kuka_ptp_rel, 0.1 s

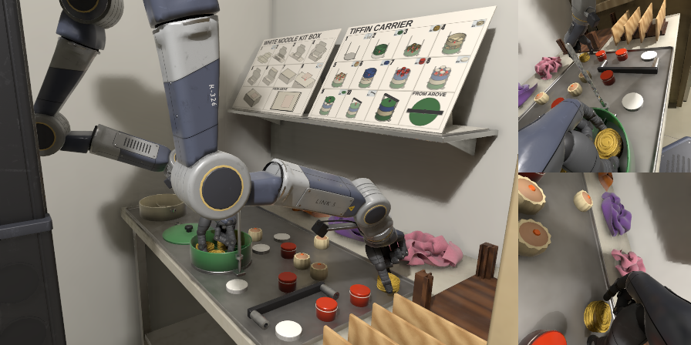R joints 12 13 -7 60 26 -35 -68, 539 -222 829, 22 -26 -94, 77 64 0, 37, tips 15 11 124, 15 82 125, 6 44 74, -10 41 66, -21 40 59. L joints -31 -21 14 89 45 -47 -45, 277 61 840, -18 -18 -97, -71 70 0, 24, tips 15 -20 124, 15 -73 125, 7 -45 63, -10 -42 56, -22 -42 51. Torso joints 780. Base. Camera -103 -690 1240, 54 81 -23, 83 -55 0

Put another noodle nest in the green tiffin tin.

R: PTP_REL {A1 -0.04, A2 0.21, A3 -0.01, A4 -0.38, A5 0.10, A6 0.16, A7 -0.07}
R: GRIP(32.5)
R: SET_thumb({thumb_x -0.1, thumb_y 5.3, thumb_z 0.0})
R: SET_index({index_x 0.0, index_y -4.2, index_z 0.0})
L: GRIP(9.1)
L: SET_thumb({thumb_x 0.3, thumb_y 3.9, thumb_z 0.9})
L: SET_index({index_x 0.3, index_y -2.7, index_z 0.9})
